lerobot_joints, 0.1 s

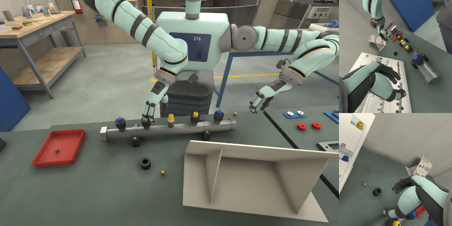R joints 125 39 -108 109 -128 93 -81, 491 -61 185, 1 0 -100, 85 -53 0, 45, tips 12 11 104, 20 68 106, 6 69 106. L joints 25 92 -9 124 127 -70 -3, 395 279 189, 0 0 -100, -50 87 0, 25, tips 13 -21 105, 20 -58 106, 6 -58 106. Torso joints 235. Base. Camera 860 45 528, -75 -13 -65, -18 98 0
{"right_j1.pos": 125.1, "right_j2.pos": 39.0, "right_j3.pos": -108.3, "right_j4.pos": 108.9, "right_j5.pos": -127.5, "right_j6.pos": 92.9, "right_j7.pos": -80.9, "right_grip.pos": 56, "right_thumb_x.pos": 12.3, "right_thumb_y.pos": 10.5, "right_thumb_z.pos": 104.4, "right_index_x.pos": 19.9, "right_index_y.pos": 67.6, "right_index_z.pos": 105.5, "right_middle_x.pos": 5.5, "right_middle_y.pos": 68.7, "right_middle_z.pos": 105.6, "left_j1.pos": 24.7, "left_j2.pos": 91.6, "left_j3.pos": -9.4, "left_j4.pos": 124.5, "left_j5.pos": 127.4, "left_j6.pos": -69.5, "left_j7.pos": -2.7, "left_grip.pos": 31, "left_thumb_x.pos": 12.6, "left_thumb_y.pos": -20.8, "left_thumb_z.pos": 104.9, "left_index_x.pos": 20.4, "left_index_y.pos": -58.1, "left_index_z.pos": 106.0, "left_middle_x.pos": 5.5, "left_middle_y.pos": -57.9, "left_middle_z.pos": 105.6, "t1.pos": 235.1, "forward.pos": 0.0, "left.pos": 0.0, "turn_left.pos": 0.0}

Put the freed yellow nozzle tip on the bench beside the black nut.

{"right_j1.pos": 127.1, "right_j2.pos": 36.2, "right_j3.pos": -106.1, "right_j4.pos": 115.2, "right_j5.pos": -126.6, "right_j6.pos": 96.7, "right_j7.pos": -74.4, "right_grip.pos": 56, "right_thumb_x.pos": 12.4, "right_thumb_y.pos": 10.3, "right_thumb_z.pos": 104.4, "right_index_x.pos": 19.9, "right_index_y.pos": 67.8, "right_index_z.pos": 105.6, "right_middle_x.pos": 5.5, "right_middle_y.pos": 68.7, "right_middle_z.pos": 105.6, "left_j1.pos": 24.8, "left_j2.pos": 91.6, "left_j3.pos": -9.5, "left_j4.pos": 124.5, "left_j5.pos": 127.3, "left_j6.pos": -69.6, "left_j7.pos": -2.6, "left_grip.pos": 30, "left_thumb_x.pos": 12.7, "left_thumb_y.pos": -20.6, "left_thumb_z.pos": 105.0, "left_index_x.pos": 20.4, "left_index_y.pos": -58.1, "left_index_z.pos": 105.9, "left_middle_x.pos": 5.6, "left_middle_y.pos": -58.0, "left_middle_z.pos": 105.6, "t1.pos": 235.1, "forward.pos": 0.0, "left.pos": 0.0, "turn_left.pos": 0.0}
